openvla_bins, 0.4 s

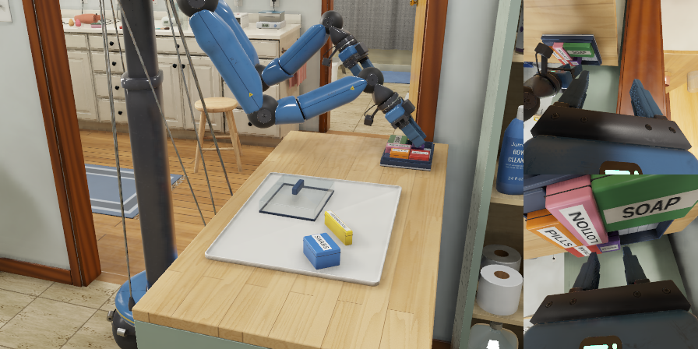R 457 -103 1613, 65 75 8, 32 -38 87, 41. L 347 -302 1780, 55 83 -3, 55 -34 77, 70. Base. Camera 611, -2 -92 -39

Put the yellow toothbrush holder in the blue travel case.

101 122 85 128 141 134 110 128 128 128 128 128 128 190 128 128 128
